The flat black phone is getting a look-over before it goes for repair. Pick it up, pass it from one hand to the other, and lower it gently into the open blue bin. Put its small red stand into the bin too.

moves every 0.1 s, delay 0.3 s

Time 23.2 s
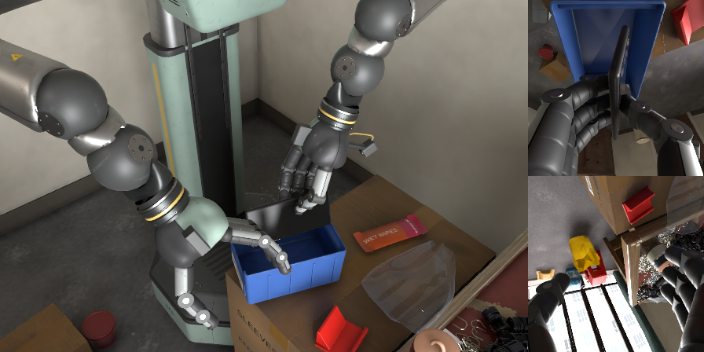C542 R487632343556580480575461554099t500441645i523557646m500557647r477558647e380558388 L507639390466591475526484405001t500511644i523491646m500491646r477492647e580566464

L498513501
L497520501500502500500
L497524500500502501500
L497526500500502501500
L499525499
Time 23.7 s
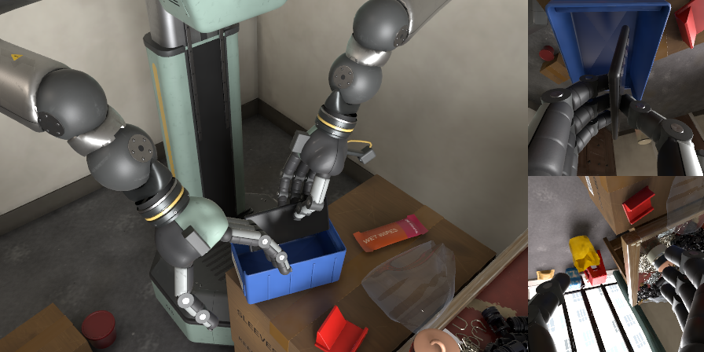C542 R487632343556580480575461554099t500441645i523557646m500557647r477558647e380558388 L506646390465591477524485404001t500511644i523491646m500491646r477492647e579569464

L500523499
L501521499
L501516499
L500511500
L500508502
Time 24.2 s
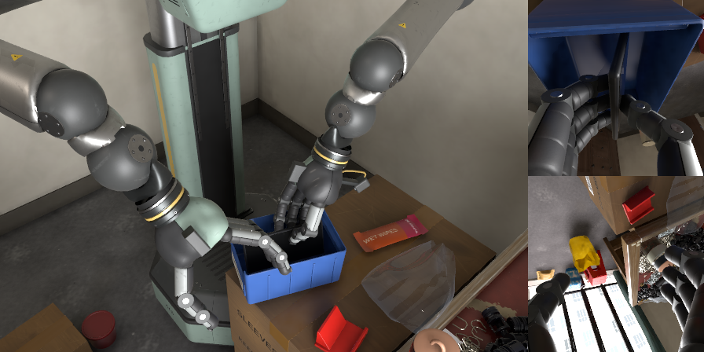C542 R487632343556580480575461554099t500441645i523557646m500557647r477558647e380558388 L506659389464591477523485404001t500511644i523491646m500491646r477492647e576576463

L500506502
L501504501
L500504501e498499498
L500503501
hold
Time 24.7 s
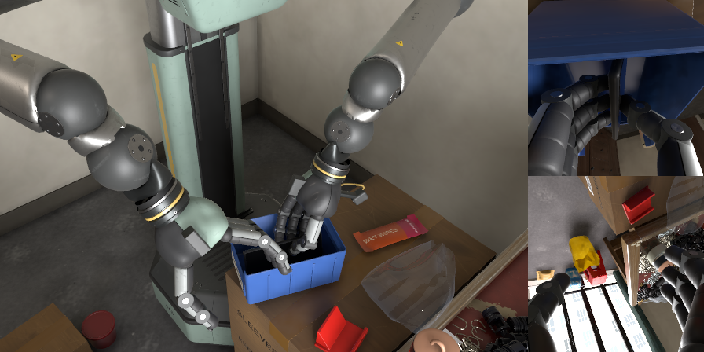C542 R487632343556580480575461554099t500441645i523557646m500557647r477558647e380558388 L506664389464591477523485404001t500511644i523491646m500491646r477492647e575579463

hold
hold
L501497501498500499500t500486493i500509496m500509496r500510495
L501496499495500499500t500499500i500501500m500501500r500501500
L501495498494500498500t500501500i500499500m500499500r500499500
L501496499494500498500
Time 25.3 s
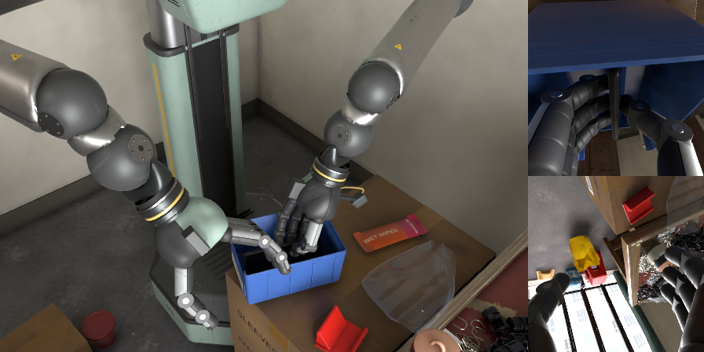C542 R487632343556580480575461554099t500441645i523557646m500557647r477558647e380558388 L506665388464591477523484404001t500511644i523491646m500491646r477492646e575579463

L501496498494500498500t500500499i500499499m500499499r500499499
L501496499495500498500t500500499
L501496499495500499500t500504500i500495500m500495500r500495500
L501496500494500499500t500507500i500492500m500493500r500493500
L501497500494500498500
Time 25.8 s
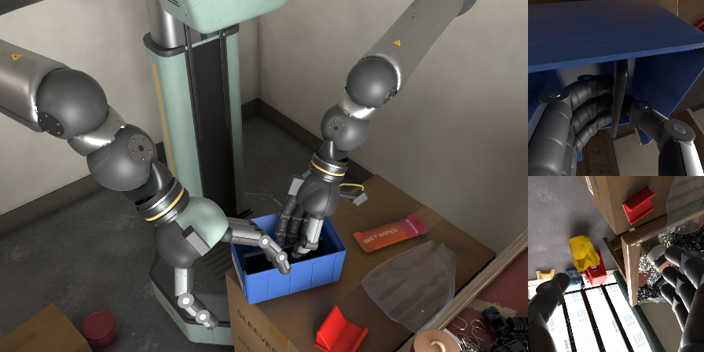C542 R487632343556580480575461554099t500441645i523557646m500557647r477558647e380558388 L506663387468589468522474406006t500514645i523489647m500489646r477490647e577579465

L500497500494500498500t500503500i500497500
L500497500494500498500
L501497501494500498500i500501500
L500497501494500499500
L500498500494500499500
